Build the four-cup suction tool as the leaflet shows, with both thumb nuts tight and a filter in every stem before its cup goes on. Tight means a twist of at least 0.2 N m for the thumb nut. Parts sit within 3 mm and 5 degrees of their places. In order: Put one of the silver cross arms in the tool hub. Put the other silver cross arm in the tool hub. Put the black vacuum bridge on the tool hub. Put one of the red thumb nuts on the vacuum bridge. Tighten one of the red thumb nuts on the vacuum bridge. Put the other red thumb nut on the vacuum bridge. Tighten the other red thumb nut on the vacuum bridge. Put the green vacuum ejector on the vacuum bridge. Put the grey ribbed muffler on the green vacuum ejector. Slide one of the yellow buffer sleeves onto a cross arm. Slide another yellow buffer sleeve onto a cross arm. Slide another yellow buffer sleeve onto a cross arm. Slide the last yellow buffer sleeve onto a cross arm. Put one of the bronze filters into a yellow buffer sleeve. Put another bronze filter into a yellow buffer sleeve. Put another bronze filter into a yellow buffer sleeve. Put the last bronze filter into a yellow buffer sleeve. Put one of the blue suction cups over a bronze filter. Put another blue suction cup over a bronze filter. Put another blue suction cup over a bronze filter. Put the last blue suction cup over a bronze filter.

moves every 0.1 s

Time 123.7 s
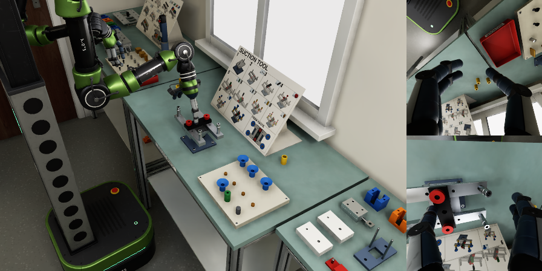C538 R483700551487597521449476582126t500422644i512574646m488574646e406659517 L406689632524596510517486597042t500530645i512471646m488471646e303647612

R485500488t500501501
R475501492t500503502
R470500496t500503502
R469499501
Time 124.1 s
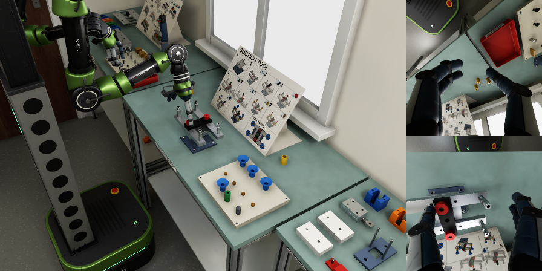C538 R476700548488597520448477582126t500418642i512574646m488574646e400658514 L406689632524596510517486597042t500530645i512471646m488471646e304647612

R472498506t500507503
R479496507t500510504
R491494494t500510504
R505492479t500504502
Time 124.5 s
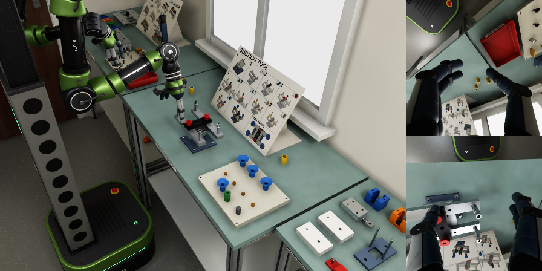C538 R470699549487597520448476582126t500427646i512574646m488574646e395657510 L405689632525596510517486597042t500530645i512471646m488471646e303647612

R524494477t500499500
R538498488
R538505510
R530509527
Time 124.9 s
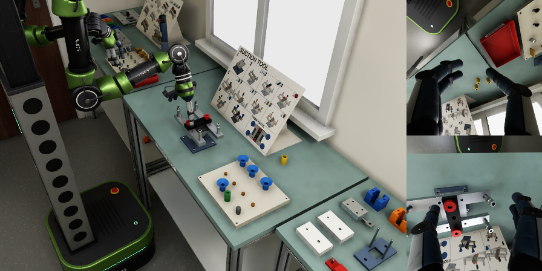C538 R480699546487597521449476582126t500426646i512574646m488574646e400658515 L406689632525596510517486597042t500530645i512471646m488471646e303647612

R516509527
hold
hold
hold
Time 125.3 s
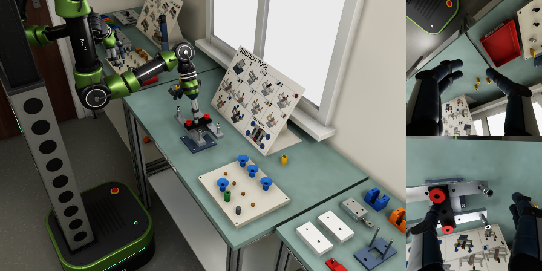C538 R484701552487597520449476582126t500426646i512574646m488574646e406659517 L406689632524596510517486597042t500530645i512471646m488471646e303647612

R499499500
hold
R498500498
R494500493
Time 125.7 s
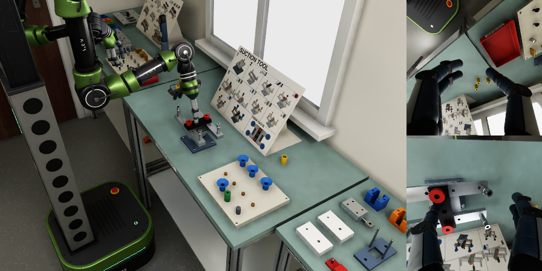C538 R483701552487597520449476582126t500426646i512574646m488574646e406659517 L406689632525596510517486597042t500530645i512471646m488471646e303647612

R487500489
R479500488
R473500492
R469499497
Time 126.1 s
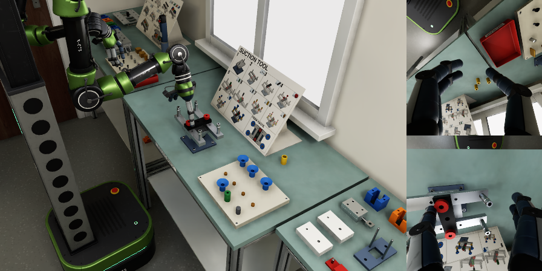C538 R478701549488597520448476582126t500419643i512574646m488574646e401658514 L406689632524596510517486597042t500530645i512471646m488471646e303647612

R469498503
R473496508t500509504
R484494503t500510504
R498492487t500509503
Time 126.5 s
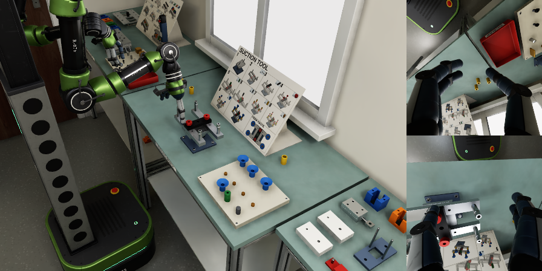C538 R470700550488597520448476582126t500426646i512574646m488574646e396657511 L405689632525596510517486597042t500530645i512471646m488471646e303647612

R515492477t500502501
R532494479t500498499
R538500496
R534506516
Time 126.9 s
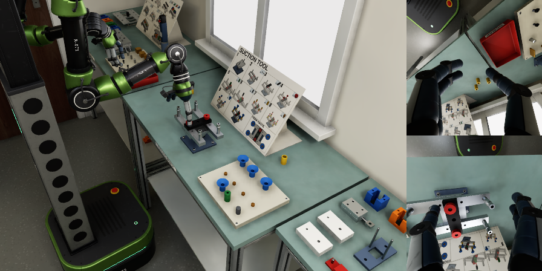C538 R479698545487597521449475582126t500426645i512574646m488574646e398658514 L405689632525596510517486597042t500530645i512471646m488471646e303647612

R521508523t500499500
R506507515
R492503503
R480501496
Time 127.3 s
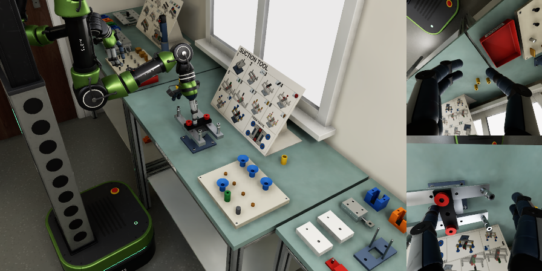C538 R482701549487597520449476582126t500425645i512574646m488574646e404658516 L406689632524596510517486597042t500530645i512471646m488471646e303647612

R473499495
R469499498
R470499503
R474498508t500508504
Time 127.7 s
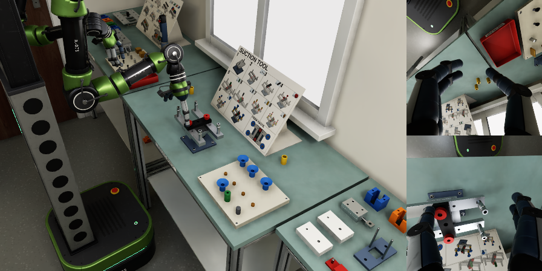C538 R473700549488597520448477582126t500419642i512574646m488574646e397658512 L406689632524596510517486597042t500530645i512471646m488471646e304647612

R482497510t500510504
Rt500509504
Rt500503501
Rt500499499
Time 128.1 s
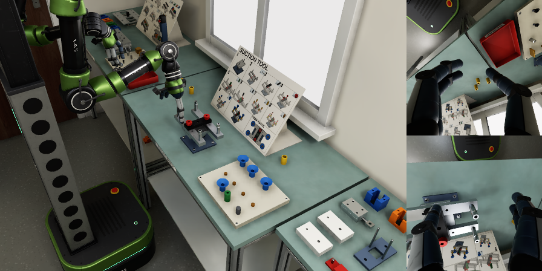C538 R470700551487597520448476582126t500428647i512574646m488574646e396657510 L405689632525596510517486597042t500530645i512471646m488471646e303647612

Rt500497499
hold
R500499498t500504500i500495500m500495500
R507498486t500512500i500487500m500487500
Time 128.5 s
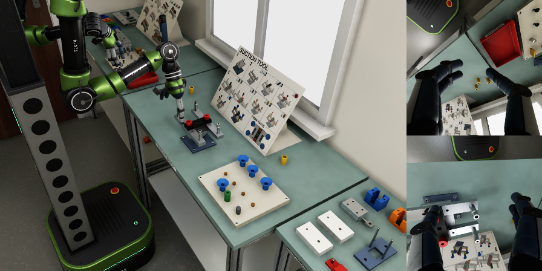C538 R470700551487597520449476582126t500428646i512571647m488571647e396657510 L406689632525596510517486597042t500530645i512471646m488471646e303647612

R516499473500499499500m500488500
R529504459499492497500t500510500i500489500m500489500
R538511455497483495500t500511500i500489500m500488500
R541513465494469491500t500511500i500488500m500488500
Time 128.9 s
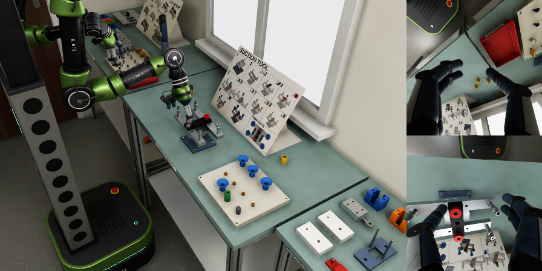C538 R479701539488598518440478577096t500442646i512556647m488555647e395657513 L406689632525596510517486597042t500530645i512471646m488471646e303647612

R538512481491459488500t500510500i500488500m500488500
R526510494490451485500t500510500i500488500m500488500
R513508501490451485500t500511500i500488500m500488500
R503505502492463488500t500511500i500488500m500488500
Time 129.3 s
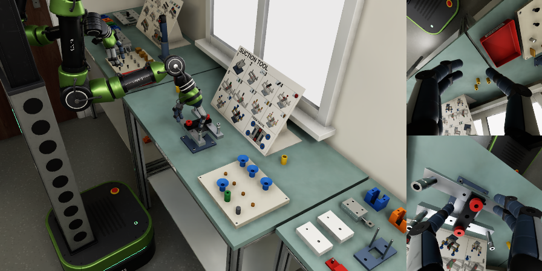C538 R487705536496600503408495539069t500455646i512541647m488541647e393657513 L406689632524596510517486597042t500530645i512471646m488471646e303647612

Rt500511500i500488500m500488500
Rt500511500i500488500m500488500
Rt500512500i500488500m500488500
Rt500513500i500488500m500488500
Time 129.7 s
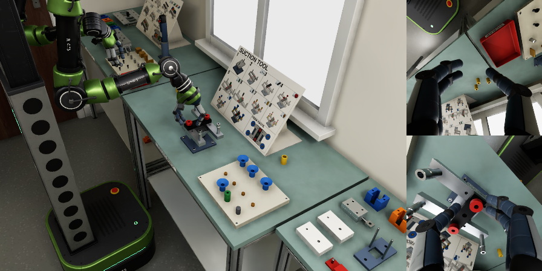C538 R487705536500600500404500528042t500468646i512528647m488527647e389656511 L405689632525596510517486597042t500530645i512471646m488471646e303647612

Rt500513500i500488500m500488500
Rt500513500i500488500m500488500
Rt500510500i500492500m500496500
Rt500507497i500495498m500494498
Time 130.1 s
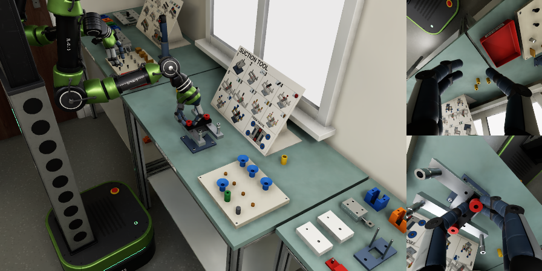C538 R487705536500600500404500528019t500483646i512518648m488518647e389656511 L405689632525596510517486597042t500530645i512471646m488471646e303647612

Rt500514492i500488494m500487494
Rt500522487i500481491m500480491
Rt500523487i500480491m500479491
Ri500480491m500479491
Rm500478490
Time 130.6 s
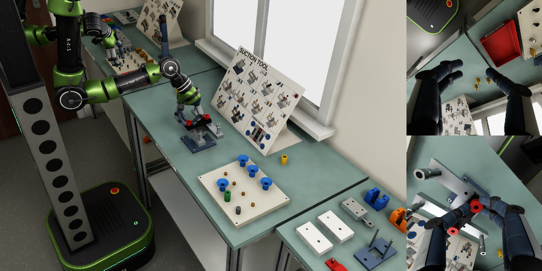C538 R487705536500600500404500528014t500486643i512516646m488517646e389656511 L406689632525596510517486597042t500530645i512471646m488471646e303647612

Ri500480491
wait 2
R500498500500511500500
R500498500500523500500
R500498499500533500500
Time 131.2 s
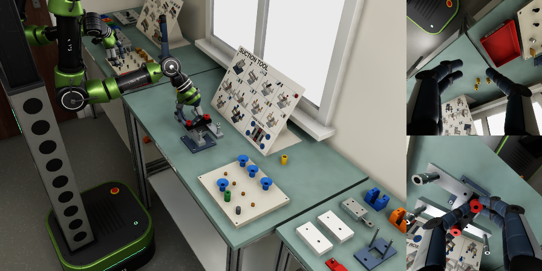C538 R487705536499600500408499540014t500485643i512516645m488516646e390656512 L406689632525596510517486597042t500530645i512471646m488471646e303647612

R500498499500537499500
R499498500500538499500
R499498500500539499500
R499498500500539500500
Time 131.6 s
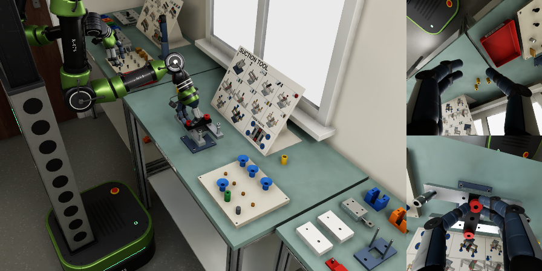C538 R486705536500600501432499573014t500485643i512516645m488516646e395657512 L406689632525596510517486597042t500530645i512471646m488471646e303647612

R500498499500537500500
R500498499499527500500
R500498499499516500500
hold
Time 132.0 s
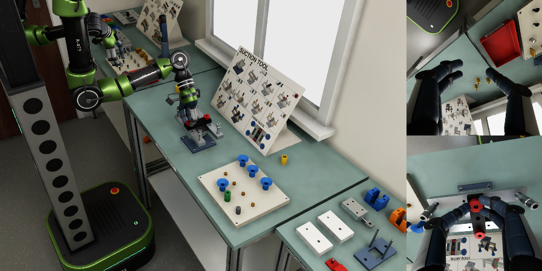C538 R486705536500600501454500589013t500485643i512516645m488515645e400658515 L406689632525596510517486597042t500530645i512471646m488471646e303647612

hold
hold
R500497499t500516492i500484493m500484493
R500496500t500506498i500495498m500494498
Rt500499500i500501500m500501500
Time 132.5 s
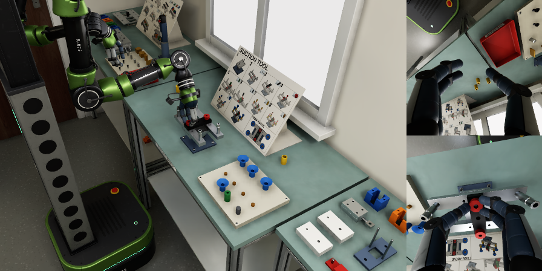C538 R486705536500600500455500589015t500484643i512517646m488516646e401658515 L406689632525596510517486597042t500530645i512471646m488471646e303647612

Rt500498500i500502500m500502500
Rt500497500i500503500m500503500
Rt500496500i500503500m500504500
Rt500494501i500504500m500507500
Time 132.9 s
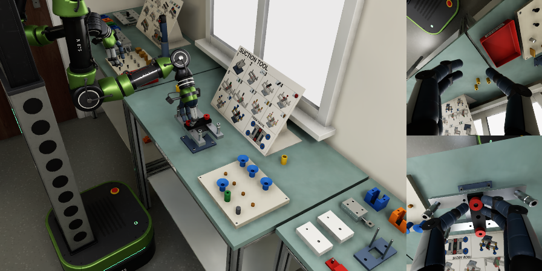C538 R487704536501600500456500590023t500481643i512521646m488520646e401658515 L406689632525596510517486597042t500530645i512471646m488471646e303647612

R499500499t500494501i500505500
Rt500495502i500503501
hold
R498500499t500498501m500501501
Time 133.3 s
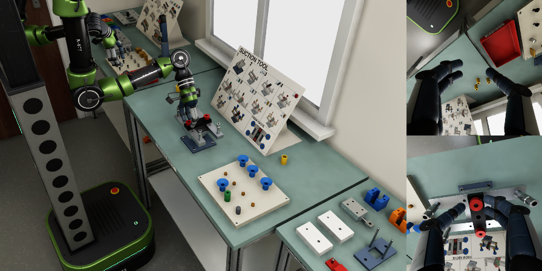C538 R487704536500600500456500590033t500475645i512525647m488525646e401658515 L406689632525596510517486597042t500530645i512471646m488471646e303647612

hold
hold
hold
R499486497t500501500i500499500m500499500
R501473493500502500500m500498500
